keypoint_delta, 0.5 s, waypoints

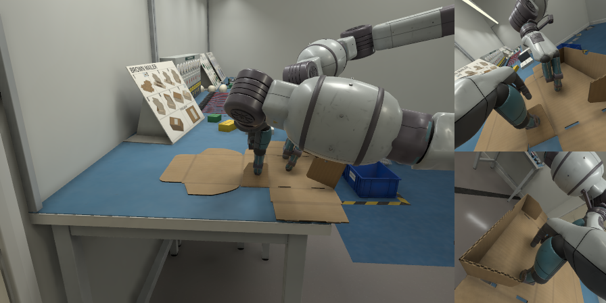R 175 309 836, -25 97 2, -8 0 -100, 46, tips 21 13 153, 22 103 155, 9 54 93. L 79 279 757, 3 97 25, -7 25 -96, 30, tips 22 -20 155, 23 -87 154, 8 -54 86. Base. Camera 332, 0 32 95, 100 0 0

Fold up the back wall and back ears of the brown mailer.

R500514501502501504501501495t504502500i501505500m500500500 L500522512500499504500501496t499497499i498496500m500500503 B500500500
